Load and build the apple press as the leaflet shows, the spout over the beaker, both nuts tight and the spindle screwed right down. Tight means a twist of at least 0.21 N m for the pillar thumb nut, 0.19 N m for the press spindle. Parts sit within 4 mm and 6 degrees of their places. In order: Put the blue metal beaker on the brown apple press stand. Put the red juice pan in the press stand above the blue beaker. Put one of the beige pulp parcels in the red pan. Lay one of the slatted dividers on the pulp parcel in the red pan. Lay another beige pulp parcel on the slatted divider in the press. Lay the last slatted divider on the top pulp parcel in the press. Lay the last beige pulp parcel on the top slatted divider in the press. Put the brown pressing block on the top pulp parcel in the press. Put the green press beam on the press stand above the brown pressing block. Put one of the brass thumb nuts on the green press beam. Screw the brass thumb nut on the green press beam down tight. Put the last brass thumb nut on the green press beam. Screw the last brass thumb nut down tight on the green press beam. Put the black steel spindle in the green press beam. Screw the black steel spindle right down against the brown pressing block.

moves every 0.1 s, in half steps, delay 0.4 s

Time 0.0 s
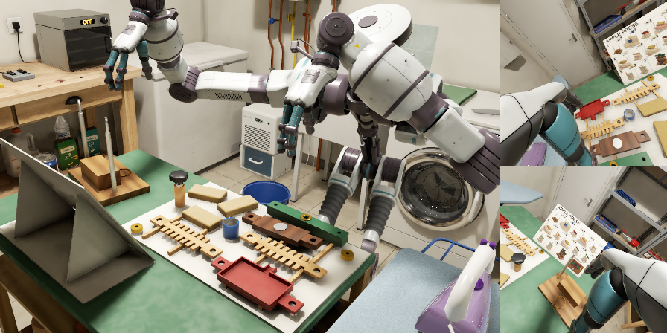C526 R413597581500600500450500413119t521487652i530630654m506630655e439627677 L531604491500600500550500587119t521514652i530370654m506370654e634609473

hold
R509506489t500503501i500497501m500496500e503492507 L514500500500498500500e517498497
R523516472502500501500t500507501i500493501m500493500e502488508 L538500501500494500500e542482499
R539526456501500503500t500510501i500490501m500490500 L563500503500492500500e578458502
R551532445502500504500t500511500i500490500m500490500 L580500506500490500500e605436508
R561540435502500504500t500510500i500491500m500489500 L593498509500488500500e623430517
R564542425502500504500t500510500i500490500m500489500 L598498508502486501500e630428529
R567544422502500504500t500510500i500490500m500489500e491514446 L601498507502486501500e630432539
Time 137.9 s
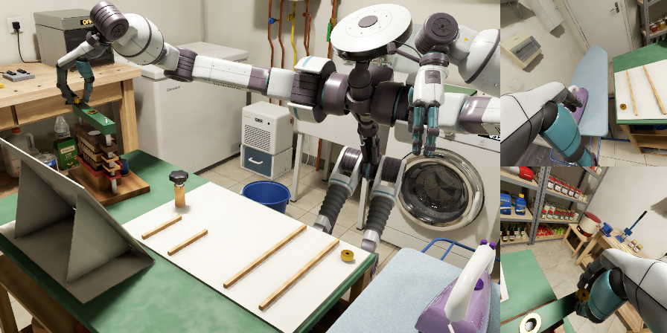C526 R373609573500600499401500517024t521536653i534580655m509580654e437605666 L603605496500600500517500598119t521514652i530370654m506370654e711592495

R498500499497400498500m500505500
R498500499496404499500
R497502501497406498500t500498500m500501500
R497500501497406498500t500501500i500499500
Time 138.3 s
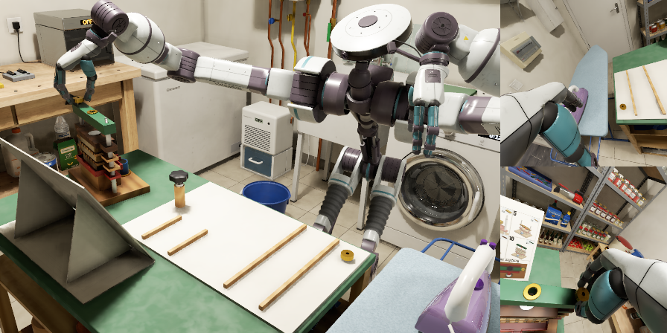C526 R373609574500600502412501452027t521535653i534583655m509582654e439609677 L603604497500600500517500598119t521514652i530370654m506370654e711591495

R498500499498404499500t500505500i500495500m500496500e488484442
R498500499499402497500i500494500m500493500
R499498497499418497500t500504500i500494500m500495500
R499500497501454498500t500503500i499494500m500499500
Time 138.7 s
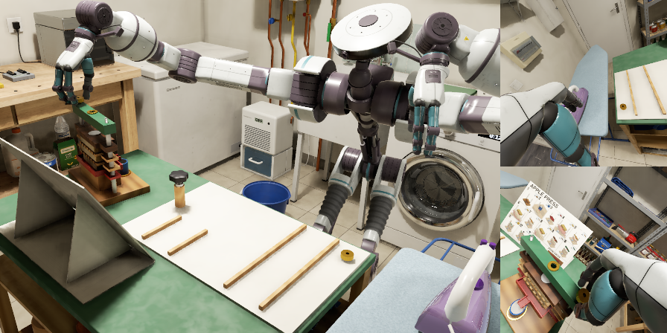C526 R373609574499600501458501409034t521531653i534586655m509586654e439609677 L603604497500600500517500598119t521514652i530370654m506370654e711591495

R500500500501502498500t500502499i499498499
R501500503501554498500t500508498i499498499m500497499
R502500504500588500500t501509498i500498499e515516592
R503498502499596502500
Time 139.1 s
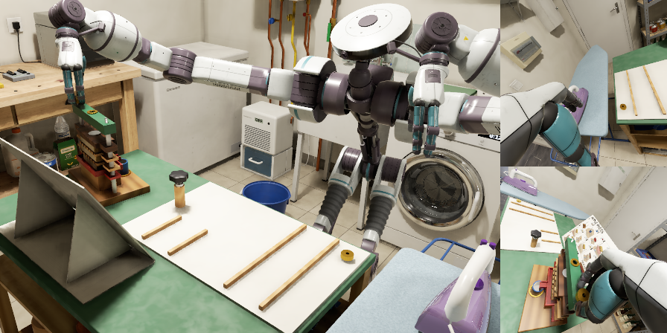C526 R372609573500600499524500403025t522535653i534580655m509581654e436606662 L603604497500600500517500598119t521514652i530370654m506370654e711591495

R502500501499594502500t501508498i499495498
R501500498499594502500t501508498i499494498m500494498
R501500498499594502500t501509497
R500500500499594502500t502510498i499494499
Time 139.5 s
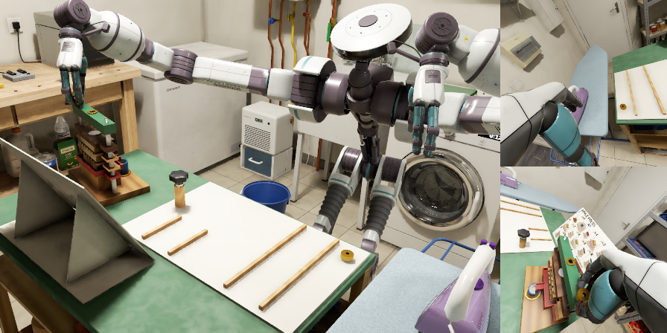C526 R372609574500600501494501400024t521536653i534580655m509581654e438607670 L603604497500600500517500598119t521514652i530370654m506370654e711591495

R500500500499596502500e496488481
R501500498502602501500
R501500498502606501500
R500500500502596501500t500506499i499496499m500496499
